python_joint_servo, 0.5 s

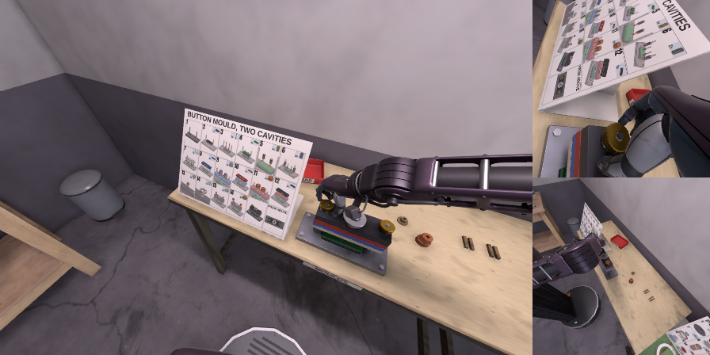R joints 115 27 -127 114 -106 27 -138, 460 17 147, 0 -1 -100, 56 83 -1, 27, tips 12 12 105, 13 67 106, 5 37 62, -8 34 56, -18 33 50. Torso joints 678. Base. Camera 124 32 560, 63 30 -72, 43 -90 0
arm.servo_j([2.011, 0.473, -2.220, 1.998, -1.847, 0.472, -2.407])
arm.gripper.move(0.027)
arm.move_thumb(0.012, 0.012, 0.105)
arm.move_index(0.013, 0.067, 0.106)
arm.move_middle(0.005, 0.037, 0.062)
arm.move_ring(-0.008, 0.034, 0.056)
arm.move_little(-0.018, 0.033, 0.050)
torso.move(0.678)
base.move(0.000, 0.000, 0.000)

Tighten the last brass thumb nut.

arm.servo_j([2.019, 0.472, -2.237, 1.958, -1.642, 0.406, -2.702])
arm.gripper.move(0.021)
arm.move_thumb(0.012, 0.017, 0.105)
arm.move_index(0.013, 0.062, 0.106)
arm.move_middle(0.005, 0.037, 0.063)
arm.move_ring(-0.008, 0.034, 0.055)
torso.move(0.677)
